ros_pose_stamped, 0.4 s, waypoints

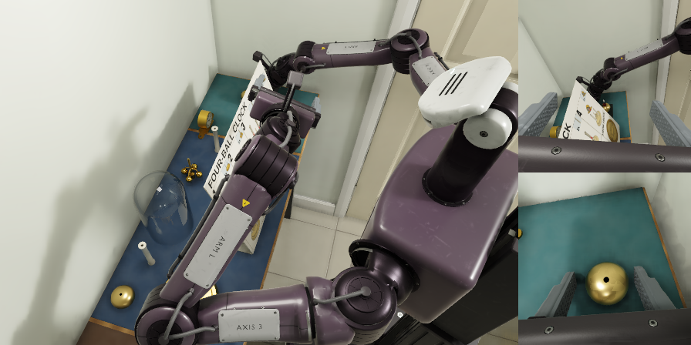R 725 -319 16, 65 18 -74, 26 -96 0, 68. L 401 -46 423, 42 -83 -36, -90 -34 -27, 110. Base. Camera 84 476 1017, 34 -45 -82, -80 -60 0
right_pose: {position: {x: 0.7252, y: -0.3185, z: 0.0156}, orientation: {x: -0.925, y: -0.124, z: -0.356, w: 0.048}}
right_gripper: {position: 0.0677}
left_pose: {position: {x: 0.4012, y: -0.0465, z: 0.4230}, orientation: {x: 0.631, y: -0.532, z: 0.520, w: 0.223}}
left_gripper: {position: 0.1100}
base: {forward: 0.0000, left: 0.0000, turn_left: 0.000}

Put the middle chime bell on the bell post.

right_pose: {position: {x: 0.7262, y: -0.3189, z: 0.0154}, orientation: {x: -0.925, y: -0.123, z: -0.356, w: 0.049}}
right_gripper: {position: 0.0418}
left_pose: {position: {x: 0.4013, y: -0.0470, z: 0.4229}, orientation: {x: 0.630, y: -0.531, z: 0.520, w: 0.223}}
base: {forward: -0.0003, left: -0.0003, turn_left: 0.000}
